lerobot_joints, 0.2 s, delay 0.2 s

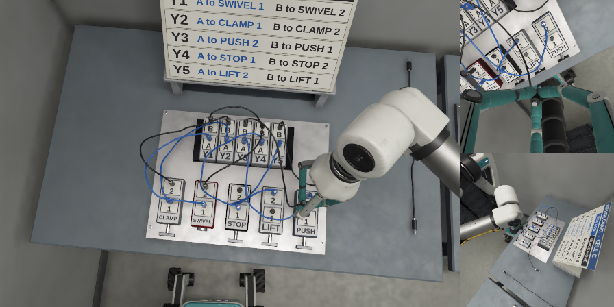R joints 89 61 -85 107 -76 95 22, 414 -210 272, -17 16 -97, -91 -42 9, 6, tips 0 -9 198, 7 4 198, -10 5 199. Torso joints 446. Base. Camera 310 -67 1083, 24 1 -97, 2 -100 -1
{"j1.pos": 89.5, "j2.pos": 61.2, "j3.pos": -84.8, "j4.pos": 106.6, "j5.pos": -76.0, "j6.pos": 94.8, "j7.pos": 22.4, "grip.pos": 3, "thumb_x.pos": 0.0, "thumb_y.pos": -8.6, "thumb_z.pos": 197.6, "index_x.pos": 6.9, "index_y.pos": 3.9, "index_z.pos": 197.8, "middle_x.pos": -10.2, "middle_y.pos": 4.5, "middle_z.pos": 198.8, "t1.pos": 445.7, "forward.pos": 0.0, "left.pos": 0.0, "turn_left.pos": 0.0}

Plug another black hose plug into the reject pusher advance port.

{"j1.pos": 83.6, "j2.pos": 71.0, "j3.pos": -84.0, "j4.pos": 110.4, "j5.pos": -78.2, "j6.pos": 86.8, "j7.pos": 0.8, "grip.pos": 2, "thumb_x.pos": 0.0, "thumb_y.pos": 3.9, "thumb_z.pos": 193.3, "index_x.pos": -8.8, "index_y.pos": -5.3, "index_z.pos": 190.8, "middle_x.pos": 9.4, "middle_y.pos": -6.0, "middle_z.pos": 190.4, "t1.pos": 445.6, "forward.pos": 0.0, "left.pos": 0.0, "turn_left.pos": 0.0}
